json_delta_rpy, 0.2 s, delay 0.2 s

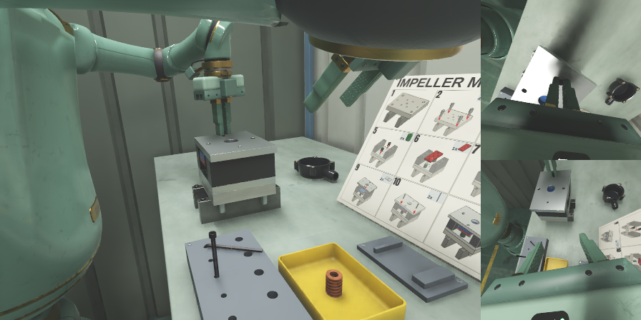R 510 -117 248, -23 67 -71, 95 32 0, 70. L 417 179 172, 0 0 -100, 93 37 0, 9. Base. Camera 265 -479 287, 26 92 -27, 95 -29 -7

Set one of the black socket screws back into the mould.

{"left": {"position": {"x": -0.4, "y": -0.2, "z": -0.1}, "rotation": {"roll": 0.0, "pitch": 0.0, "yaw": -11.7}, "grip": 0.00}}
